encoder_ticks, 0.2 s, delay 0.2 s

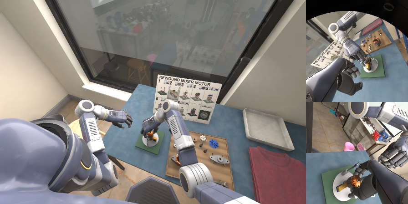R joints -42 37 11 56 29 -94 -94, 379 145 100, 3 1 -100, -61 79 -1, 31, tips 15 23 124, 24 69 125, 6 69 126, -11 43 56, -22 42 50. L joints 48 8 -2 99 52 -114 -89, 350 286 154, 10 -18 -98, -46 87 -21, 19, tips 15 -30 125, 21 -64 125, 4 -65 126, -12 -65 122, -28 -67 109. Torso joints 709. Base. Camera 105 28 765, 60 22 -77, 34 -94 0
1570,2467,2178,2688,2383,980,981,31,15,23,124,24,69,125,6,69,126,-11,43,56,-22,42,50,2595,2133,2025,3177,2641,749,1035,19,15,-30,125,21,-64,125,4,-65,126,-12,-65,122,-28,-67,109,709,0,0,2048

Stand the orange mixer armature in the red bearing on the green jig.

1571,2468,2178,2686,2383,981,980,36,15,20,124,24,72,125,6,72,126,-11,43,55,-21,41,51,2595,2134,2025,3177,2641,749,1036,19,15,-30,125,21,-64,125,4,-64,126,-12,-66,122,-27,-67,109,709,0,0,2048
